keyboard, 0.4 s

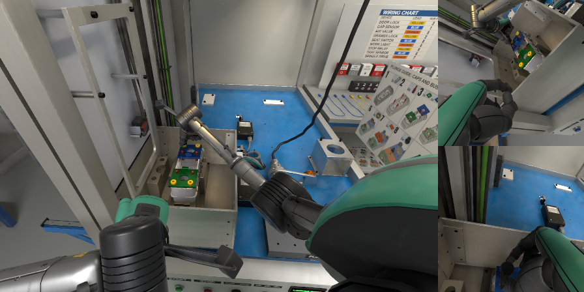R -125 456 637, -34 93 13, 35 0 94, 8, tips 16 30 124, 16 63 126, 6 43 72, -10 40 64, -21 39 58. L -128 365 199, -35 93 7, 4 9 -100, 0, tips 33 -78 95, 29 -110 121, 5 -40 64, -10 -37 59, -22 -38 54. Base. Head -36 36. Camera 1437, 1 60 80, 100 -2 0

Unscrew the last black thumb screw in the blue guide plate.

R> a2 w1 i1 q37 l14 x8 thumb 0 2 -1 index 1 -2 -1 middle 0 0 -3 ring 0 0 -3 little 0 1 -2
